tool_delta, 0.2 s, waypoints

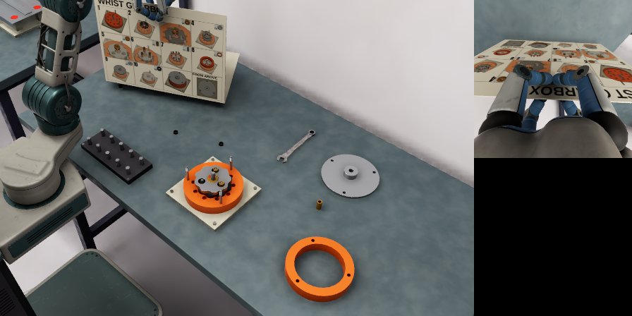R -236 809 1369, 3 100 3, -52 -1 86, 7, tips 0 -14 152, 12 0 152, 0 12 152, -12 0 152. Base. Camera 1966, 0 72 69, 100 0 0

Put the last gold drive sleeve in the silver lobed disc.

R504509499499497528493t500503498i489502493m500490494r510502494 B500500500
